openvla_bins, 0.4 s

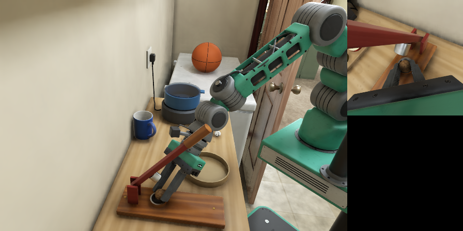R -34 220 689, -54 84 4, -62 -43 66, 29. Camera 588, 6 -86 -50

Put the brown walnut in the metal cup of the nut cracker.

128 128 128 128 128 128 103
